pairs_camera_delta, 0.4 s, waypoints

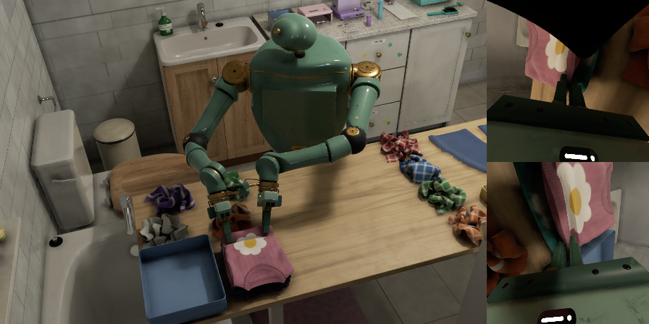R -46 247 1605, 24 97 -6, 16 -10 -98, 8. L 72 218 1625, -7 99 -12, -15 11 98, 6. Base. Camera 1243, -7 -78 -62

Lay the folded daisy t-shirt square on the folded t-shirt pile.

R: position x=+0 y=+1 z=+6 rotation rx=-1.4 ry=+0.3 rz=-0.2 grip=-1 | L: position x=-2 y=+1 z=+6 rotation rx=-0.9 ry=+0.2 rz=-0.1 grip=-6 | base forward=+0 left=+0 turn_left=+0.0
